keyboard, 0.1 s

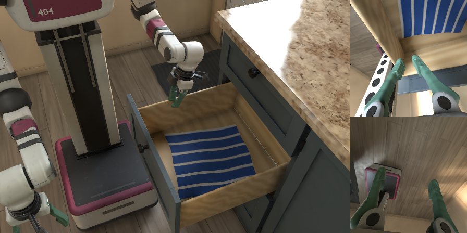R -326 812 348, 0 100 0, -92 0 -39, 100. L 7 849 837, -24 97 -6, 35 3 -93, 18. Camera 1506, 1 74 67, 100 -1 0

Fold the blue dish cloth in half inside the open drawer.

R> f5 L> f4
